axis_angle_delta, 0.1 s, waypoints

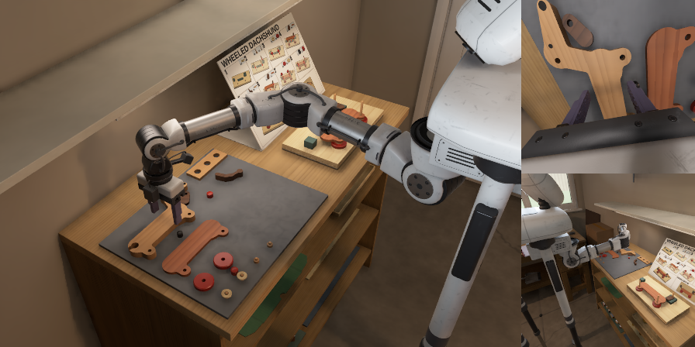R 806 252 50, 0 0 -100, -100 1 0, 66. Base. Camera 88 900 956, 42 -64 -64, -84 -54 -1

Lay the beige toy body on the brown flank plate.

position: 0.3 -0.1 -1.0
base: 0.0 0.0 0.0
